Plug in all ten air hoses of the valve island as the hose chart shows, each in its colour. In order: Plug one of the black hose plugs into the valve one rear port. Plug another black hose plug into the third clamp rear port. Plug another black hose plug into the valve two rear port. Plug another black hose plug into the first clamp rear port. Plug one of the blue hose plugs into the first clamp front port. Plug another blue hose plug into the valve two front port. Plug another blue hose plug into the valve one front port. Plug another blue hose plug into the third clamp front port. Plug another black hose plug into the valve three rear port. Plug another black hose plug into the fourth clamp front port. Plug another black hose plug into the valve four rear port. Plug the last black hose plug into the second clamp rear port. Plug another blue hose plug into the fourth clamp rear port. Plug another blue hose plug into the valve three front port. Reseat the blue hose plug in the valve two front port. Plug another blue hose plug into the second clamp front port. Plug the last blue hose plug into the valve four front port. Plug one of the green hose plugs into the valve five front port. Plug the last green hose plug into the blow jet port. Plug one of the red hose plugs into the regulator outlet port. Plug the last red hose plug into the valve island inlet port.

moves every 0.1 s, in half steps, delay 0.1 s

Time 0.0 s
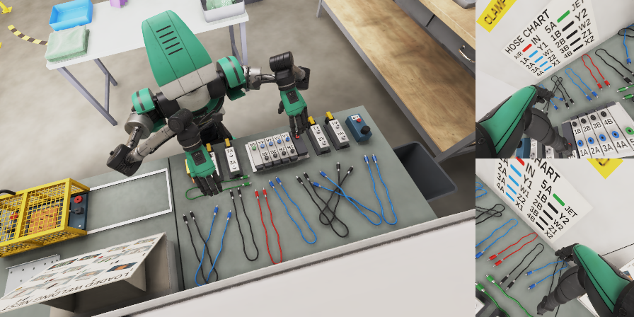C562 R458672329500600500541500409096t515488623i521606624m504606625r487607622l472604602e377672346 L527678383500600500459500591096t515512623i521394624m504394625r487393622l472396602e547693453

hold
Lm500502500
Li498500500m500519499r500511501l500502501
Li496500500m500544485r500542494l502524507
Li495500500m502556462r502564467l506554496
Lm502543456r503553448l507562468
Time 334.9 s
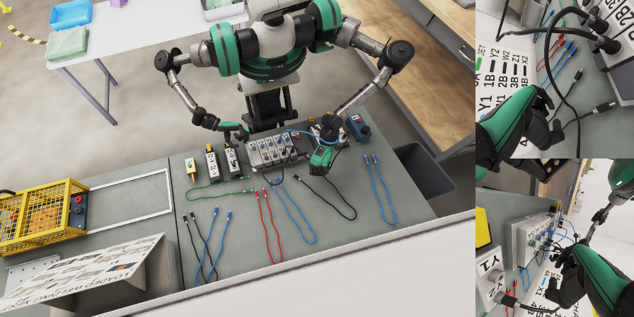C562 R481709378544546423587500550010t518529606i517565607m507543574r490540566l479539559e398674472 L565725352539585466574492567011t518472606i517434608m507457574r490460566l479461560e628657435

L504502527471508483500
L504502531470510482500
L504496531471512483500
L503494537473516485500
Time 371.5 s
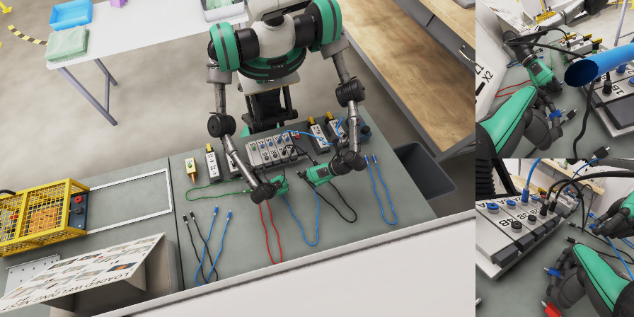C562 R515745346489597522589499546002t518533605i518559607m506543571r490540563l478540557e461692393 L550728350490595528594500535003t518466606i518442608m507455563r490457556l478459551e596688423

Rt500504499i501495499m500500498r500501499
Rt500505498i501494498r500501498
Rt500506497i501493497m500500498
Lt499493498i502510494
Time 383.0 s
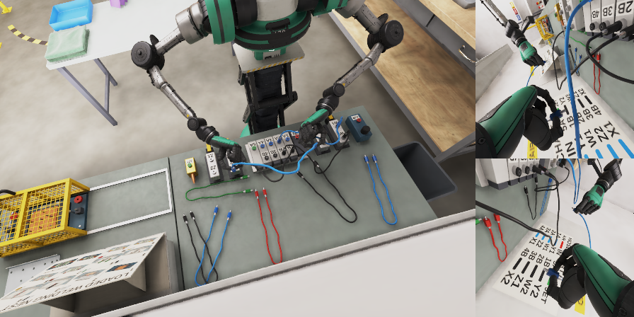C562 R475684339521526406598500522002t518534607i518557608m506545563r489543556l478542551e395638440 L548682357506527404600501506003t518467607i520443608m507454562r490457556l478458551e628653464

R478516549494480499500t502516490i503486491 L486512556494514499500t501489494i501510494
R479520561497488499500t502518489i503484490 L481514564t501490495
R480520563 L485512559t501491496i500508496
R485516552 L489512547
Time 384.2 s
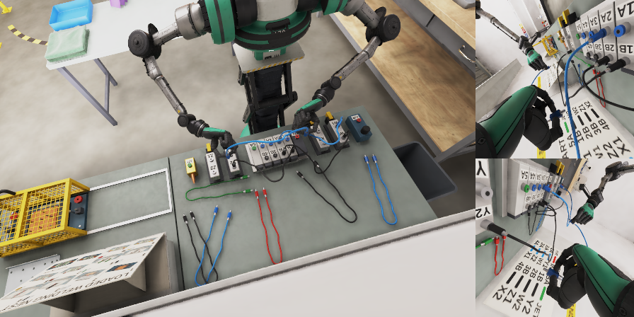C562 R470689355533523408594500534002t518534607i518557608m506545562r489543556l478542551e392636452 L544686373498524403600500498003t518467607i519443608m507454562r490457556l478458551e629657476

hold
hold
hold
hold
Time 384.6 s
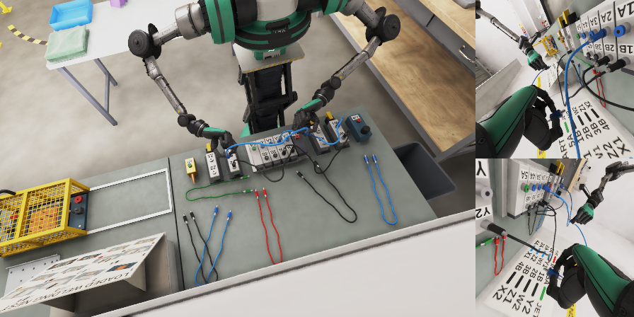C562 R470689355533523408594500534002t518534607i518557608m506545562r489543556l478542551e392636452 L544686373498524403600500498003t518467607i519443608m507454562r490457556l478458551e629657476

R496504512 L496502515
R494508526 L493508532
R491516540 L488516550499500498500
R491522550 L483522560
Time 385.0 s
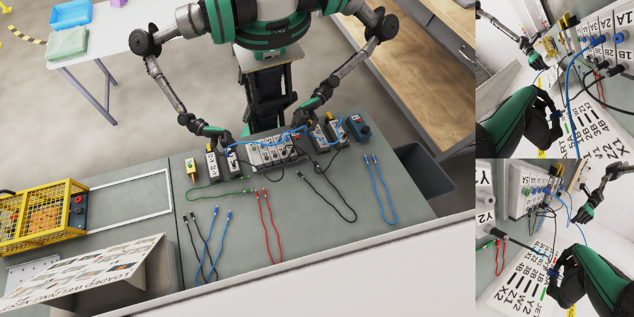C562 R468691359533523408594500534002t518534607i518557608m506545562r489543556l478542551e392636456 L542687378498524403600500498003t518467607i519443608m507454562r490457556l478458551e628659481

R490530553499502498500 L480530563
R491536550 L481538560
R492542545e507512531 L480544553
R494544541 L483550546
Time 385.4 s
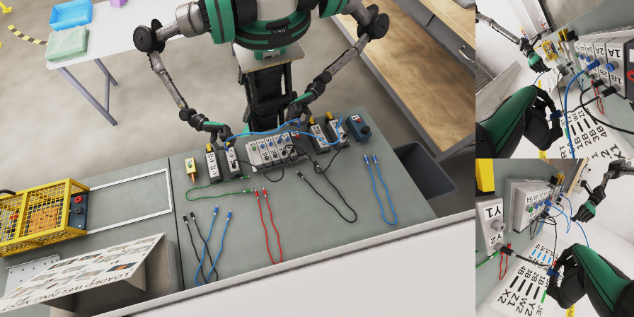C562 R467698369533522408594500533002t518534607i518557608m506545562r489543556l478542551e393639465 L538694390498524403600500497003t518467607i519443608m507454562r490457556l478458551e623664493

R495550535 L482558534
R497554531 L484564526
R500556524 L486568515
R501556519 L489568508
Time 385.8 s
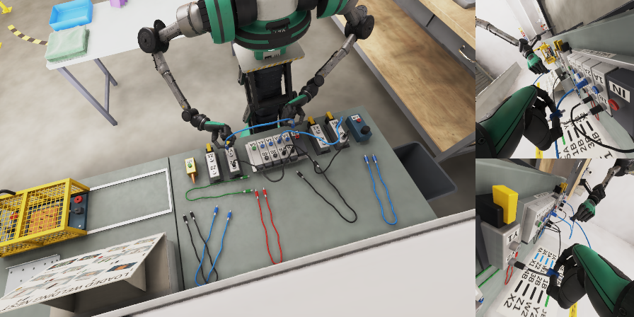C562 R466708376533522408594500533002t518534607i518557608m506545562r489543556l478542551e396644468 L535707396498523403600500498003t518467607i519443608m507454562r490457556l478458551e613671503

R502552513 L489562498
R503544508i502491495m500500501 L488552494
R503532505t500508496i501492496 L492536491
R501522502 L495524493
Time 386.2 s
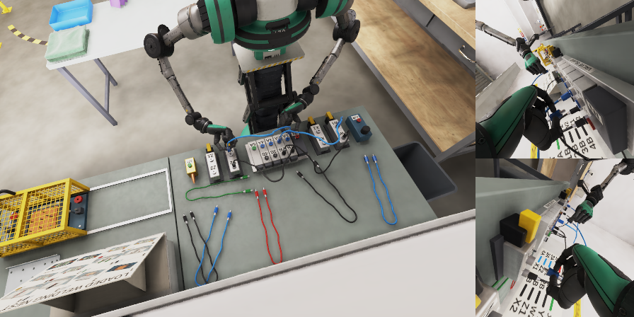C562 R466718377533522408594500533002t518534607i518557608m506545563r489543556l478542551e399650469 L533718395498523403600500498003t518467607i519443608m507454562r490457556l478458551e603676506

L498512497
L499504498
hold
hold
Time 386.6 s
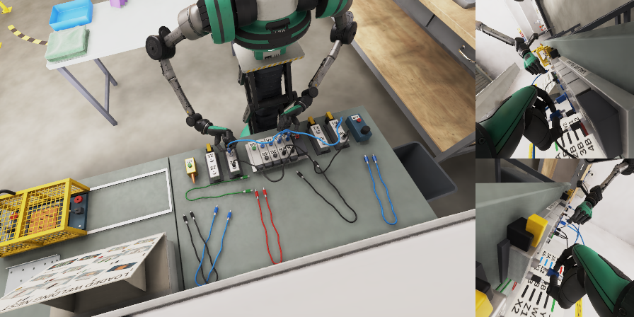C562 R466719378533522408594500533002t518534607i518557608m506545563r489543556l478542551e399650468 L533719395498523403600500498003t518467607i519443608m507454562r490457556l478458551e602677506

R500500500
hold
hold
hold
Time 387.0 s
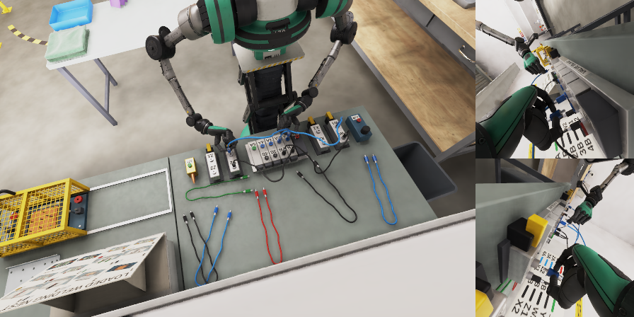C562 R466719378533522408594500533002t518534607i518557608m506545563r489543556l478542551e399650468 L533719395498524403600500498003t518467607i519443608m507454562r490457556l478458551e602677506

hold
hold
hold
hold
Lt503491495
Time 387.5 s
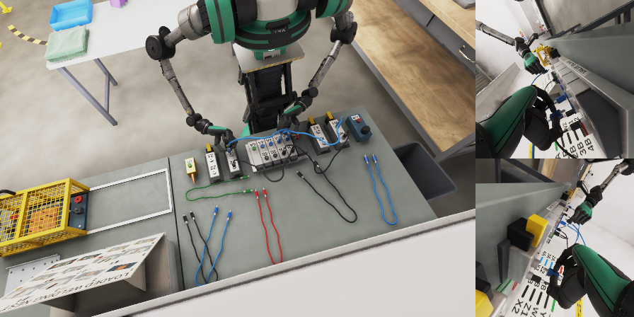C562 R466719378533522408594500533002t518534607i518557608m506545563r489543556l478542551e399650468 L533719395498523403600500498003t518467607i519443608m507454562r490457556l478458551e602677506

hold
hold
hold
hold
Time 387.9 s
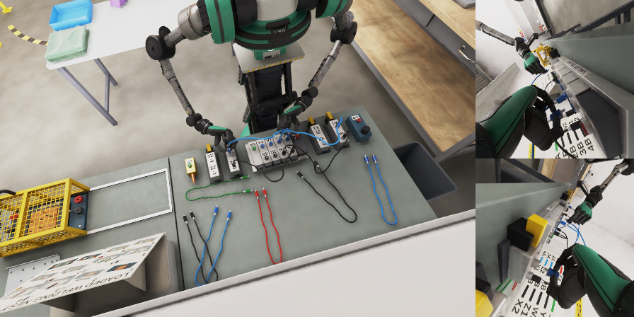C562 R466719378533522408594500533002t518534607i518557608m506545563r489543556l478542551e399650468 L533719395498523403600500498003t519467607i519443608m507454562r490457556l478458551e602677506

hold
L499502498497500502500
L499508498492500503500
L502514499490500502500t500492496
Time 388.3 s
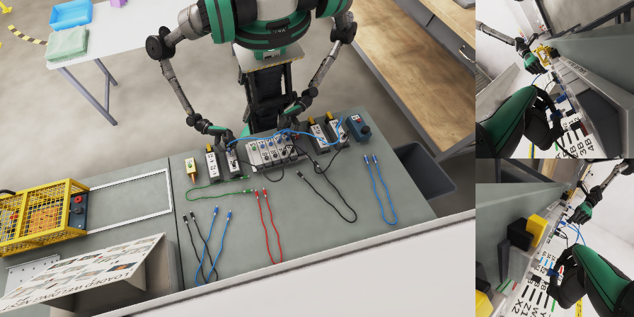C562 R466719378533522408594500533002t518534607i518557608m506545563r489543556l478542551e399650468 L533720394498522403600501498003t520466607i519443608m507454562r490457556l478458551e599678507

L502514499490500502500
L500512500
L500510500496500501500
L500508500
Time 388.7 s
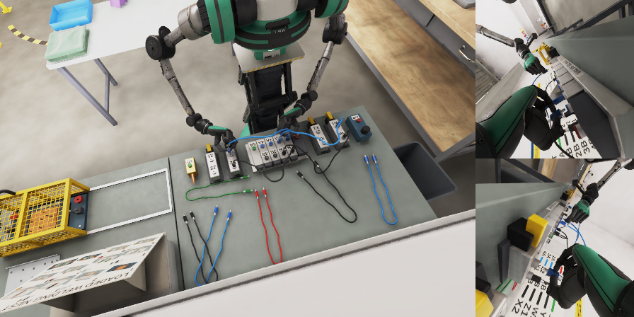C562 R466719378533522408594500533002t518534607i518557608m506545563r489543556l478542551e399650468 L533722394497517401600502497003t520466607i519443608m507454562r490457556l478458551e593680510

L500506500
L500508500
L501510502t500491496i501509495m500501501
L503512501t501489495i502510493
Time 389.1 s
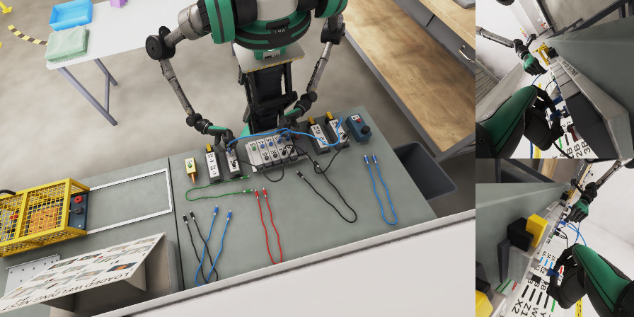C562 R466719378533522408594500533002t518534607i518557608m506545563r489543556l478542551e399650468 L532723394497515401600502497003t518466606i519443609m507454562r490457556l478458551e591680510

L500498500t502487494i502512492
Lt503487493i503513491
L502498499
hold
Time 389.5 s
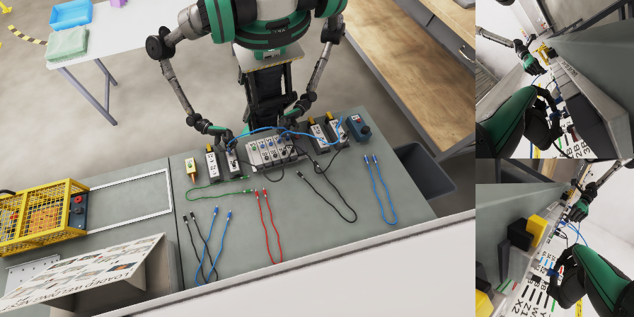C562 R466719378533522408594500533002t518534607i518557609m506545563r489543556l478542551e399650468 L532723394497516401600501497002t518466607i519443608m507455563r490457556l478458551e592680510

Li503513492
hold
Ri502492495 Lt502490495i502510494m500499499
Lt502492496i502508495
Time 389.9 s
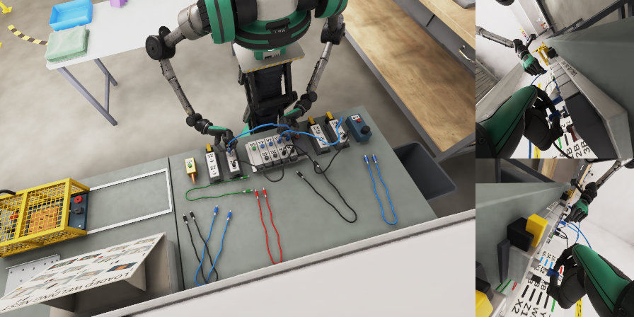C562 R466719378533522408594500533002t518534607i518557609m506545563r489543556l478542551e399650468 L533723394497516401600501497002t518466607i518443608m507455563r490457556l478458551e592680510

hold
Lt501492496
hold
hold
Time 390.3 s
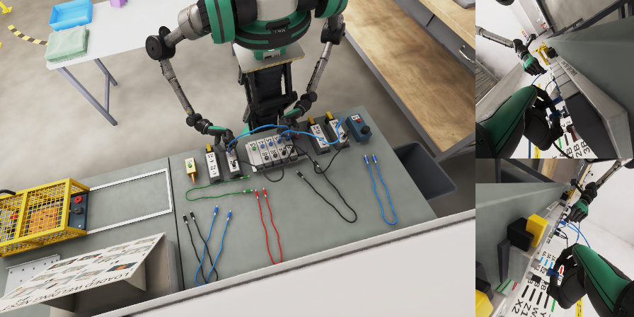C562 R466719378533522408594500533002t518534607i519557608m506545563r489543556l478542551e399650468 L533723394497516401600501497003t518466607i519443608m507454562r490457556l478458551e592680510

hold
hold
hold
hold
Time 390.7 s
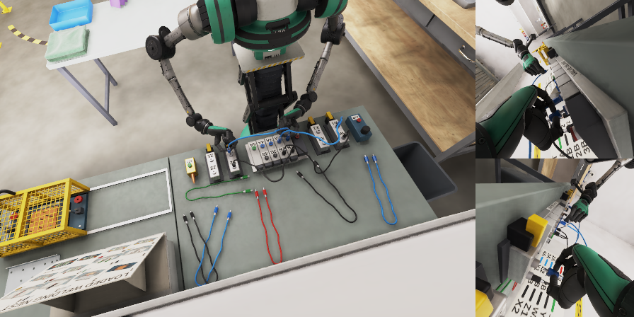C562 R466719378533522408594500533002t518534607i519557608m506545563r489543556l478542551e399650468 L533723394497516401600501497003t518466607i519443608m507454562r490457556l478458551e592680510

hold
L504498502
L506500501
L506502501
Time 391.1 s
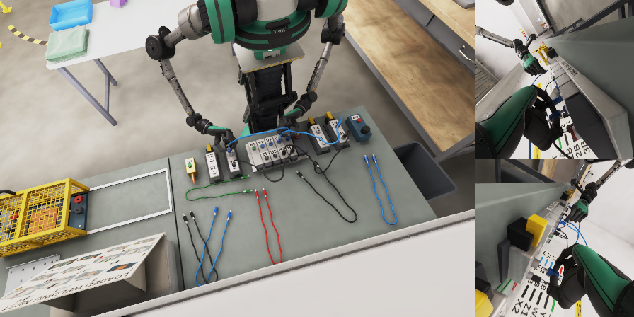C562 R466719378533522408594500533002t518534607i519557608m506545563r489543556l478542551e399650468 L533723394497516401600501497003t518466607i519443608m507454562r490457556l478458551e592680510

L503504501
L500506500
L498510501
L500510500i501510494m500501501
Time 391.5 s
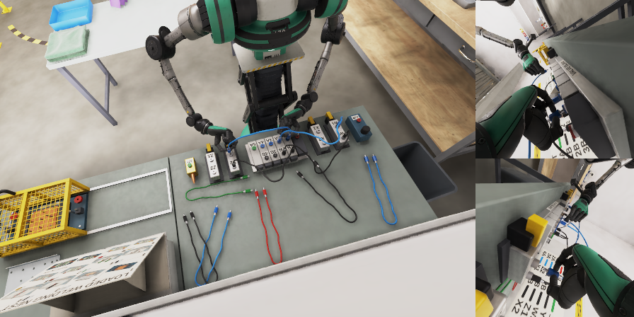C562 R466719378533522408594500533002t518534607i519557608m506545563r489543556l478542551e399650468 L533724394497516401600502497003t518466607i519442608m507454562r490457556l478458551e591680510

L501510502t502490495i502511493
Lt502488494i502512492
Lt503486493i503514491
L503500501t503484492i501517488
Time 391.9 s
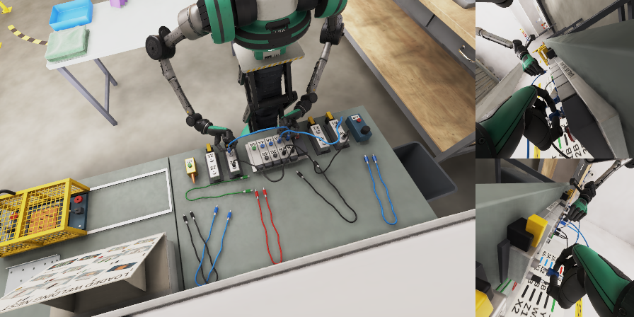C562 R466719378533522408594500533002t518534607i519557608m506545563r489543556l478542551e399650468 L533724394497515401600502497002t518466606i522442609m507455563r490457556l478458551e591680510

hold
Lt503484491i503516489
hold
hold
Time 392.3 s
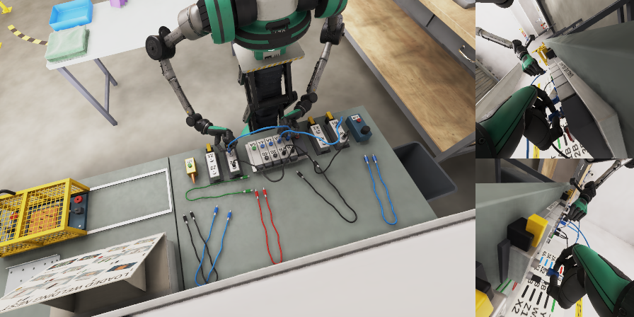C562 R466719378533522408594500533002t518534607i519557608m506545563r489543556l478542551e399650468 L533725394497516401600502497002t518466607i519443608m507455563r490457556l478458551e591680510

hold
Lt503483490i503517489
hold
hold
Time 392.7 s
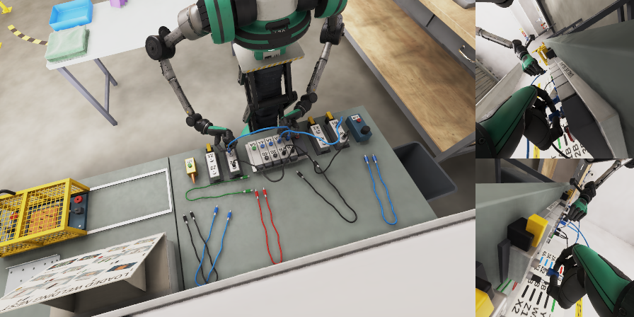C562 R466719378533522408594500533002t518534607i519557608m506545563r489543556l478542551e399650468 L533725394497516401600502497002t518466607i519443608m507455563r490457556l478458551e591680510

hold
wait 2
L501502502
L501508502
L501514502i504516490
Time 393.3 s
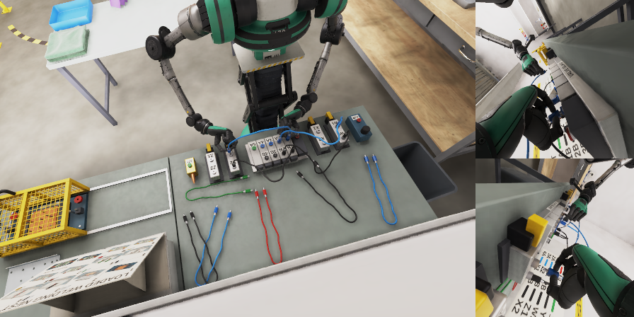C562 R466719378533522408594500533002t518534607i519557608m506545563r489543556l478542551e399650468 L533725394497515401600502497003t518466607i518443608m507455563r490457556l478458551e590680510

L503518501i504515490
L503520501i503516489
L503520501i504516489
L503520501
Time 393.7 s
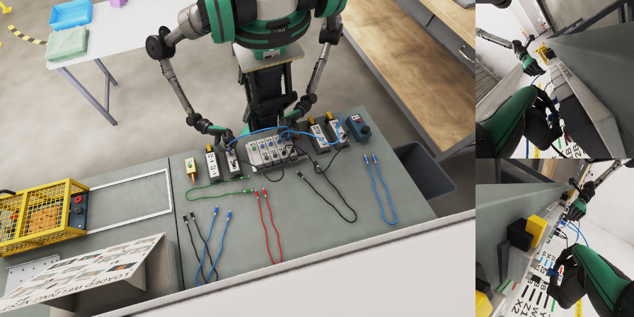C562 R466719378533522408594500533002t518534607i519557608m506545563r489543556l478542551e399650468 L533726394497515401600502497002t517466607i519443608m507455563r490457556l478458551e589681510

L503518501
L503518501
L506520501
hold
